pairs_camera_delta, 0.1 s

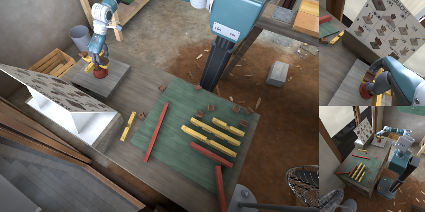R -294 -242 901, 1 48 88, -48 77 -42, 30, tips 15 24 124, 24 68 125, 6 69 125, -10 42 56, -22 42 51. Base. Camera 1707, 0 -47 -88

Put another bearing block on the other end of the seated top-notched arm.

position x=-1 y=+0 z=+1 grip=-15 thumb thumb_x=+1 thumb_y=+12 thumb_z=-3 index index_x=-2 index_y=-7 index_z=-2 middle middle_x=+0 middle_y=-5 middle_z=-2 ring ring_x=+0 ring_y=+0 ring_z=+0 little little_x=+0 little_y=+0 little_z=+0 | base forward=+0 left=+0 turn_left=+0.0
